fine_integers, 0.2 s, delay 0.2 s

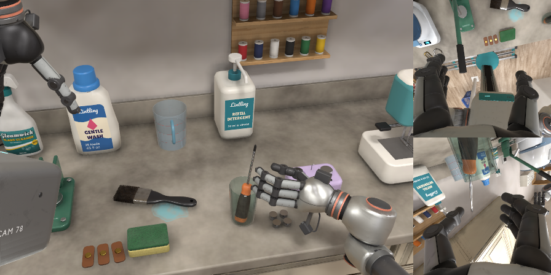R 607 -297 1073, 48 88 2, -85 46 25, 69, tips 0 -44 145, 23 43 147, 0 43 146, -23 43 146. L 465 134 1319, 0 0 -100, 0 -100 0, 126, tips 0 76 145, 23 -74 147, 0 -74 147, -23 -74 147. Base. Camera -93 -245 1670, 81 10 -58, 12 -99 -1
60697,-29654,107291,-6572,15067,10331,6913,0,-4390,14485,2303,4320,14676,0,4293,14647,-2303,4272,14636,46477,13414,131884,31409,-3,17,12610,0,7574,14486,2303,-7405,14655,0,-7405,14655,-2303,-7405,14655,0,0,0

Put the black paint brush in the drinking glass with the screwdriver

60564,-29726,107420,-6589,15038,10362,7556,0,-4716,14467,2303,4526,14663,0,4514,14632,-2303,4495,14622,46518,13443,131868,31413,-4,12,12610,0,7574,14486,2303,-7405,14655,0,-7405,14655,-2303,-7405,14655,-3,-3,3
